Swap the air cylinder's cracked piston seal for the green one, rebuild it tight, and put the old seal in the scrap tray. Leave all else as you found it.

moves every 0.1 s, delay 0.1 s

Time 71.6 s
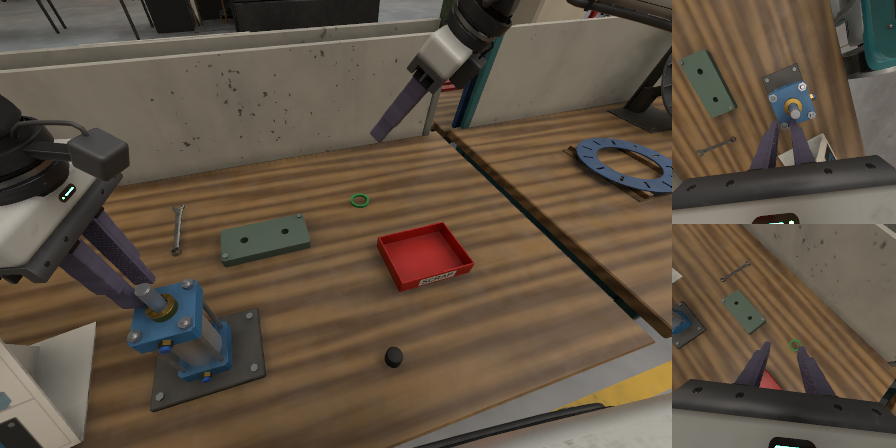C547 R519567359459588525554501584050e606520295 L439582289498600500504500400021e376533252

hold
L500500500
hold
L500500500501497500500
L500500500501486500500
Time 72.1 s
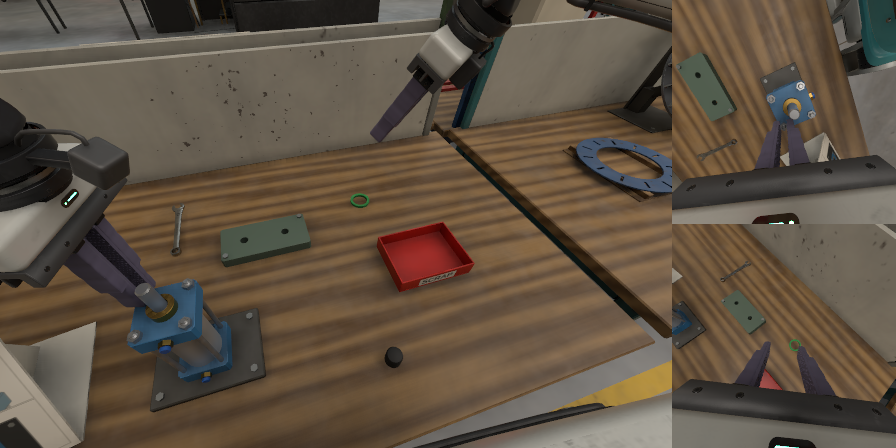C547 R519567359459588525554501584050e606520295 L439583289498600500501500400012e376534252

L500500500500474500500
L500500500500462500500e499495498
L500500500500453500500
L500500500500449500500
L500500500500449500500
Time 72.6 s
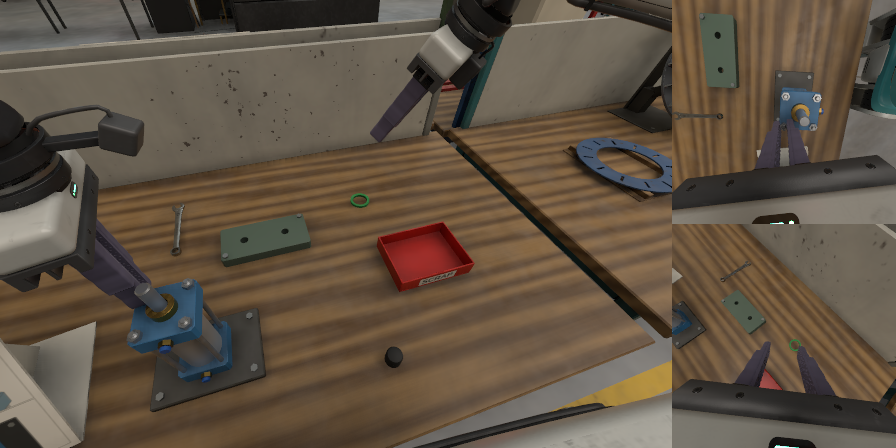C547 R519567359459588525554501584050e606520295 L439583289498600500555501416012e376532252

L500500500500449500500e498495497
L500500500500448500500
L500500500500448500500
L500500500500449500500e499493497
L500500500500449500500
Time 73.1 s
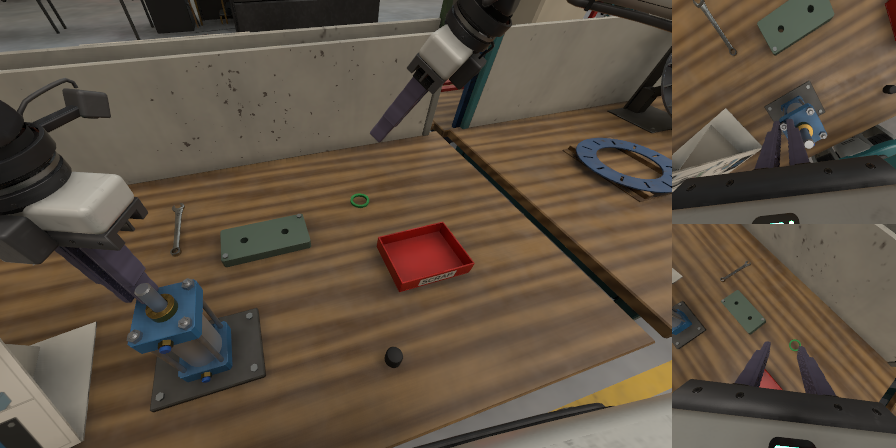C547 R519567359459588525554501584050e606520295 L440583290499600498600501500012e376530251

L500500500500449500500
L500500500500449500500
L500500500500450500500
L500499500500457500500
L500498501500467500500e500493498
